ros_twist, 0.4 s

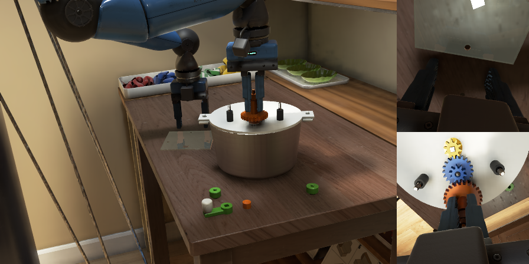R 434 -151 167, 0 0 -100, 92 -38 0, 13. L 382 197 20, 1 0 -100, -92 38 -1, 65. Base. Camera 129 -961 447, 21 91 -36, 96 -25 -8

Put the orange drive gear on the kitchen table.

right_twist: {linear: {x: -0.006, y: 0.000, z: 0.021}, angular: {x: 0.00, y: 0.00, z: 0.00}}
right_gripper: {position: 0.000}
left_twist: {linear: {x: 0.000, y: 0.000, z: 0.000}, angular: {x: 0.00, y: 0.00, z: 0.00}}
left_gripper: {position: 0.065}
cmd_vel: {linear: {x: 0.000, y: 0.000}, angular: {z: 0.000}}
